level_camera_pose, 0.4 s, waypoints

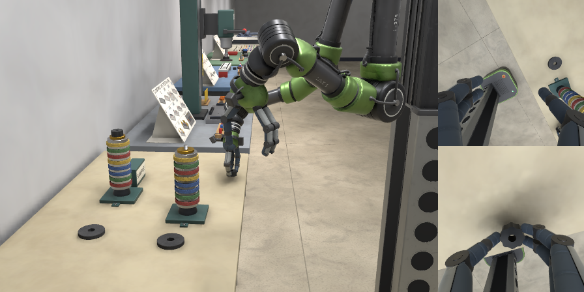R 40 593 1633, 0 100 0, 31 0 95, 31, tips 0 -24 145, 12 24 147, -12 24 147. L 63 299 1001, 0 100 1, -79 0 62, 90, tips 0 54 145, 12 -53 146, -12 -53 147. Base. Camera 631, 0 29 96, 100 1 0
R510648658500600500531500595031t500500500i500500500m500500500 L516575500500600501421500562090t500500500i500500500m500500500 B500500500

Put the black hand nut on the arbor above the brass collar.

R505627649500600500524500597017t500514496i500489497m500487496 L516575500500600501421500562089
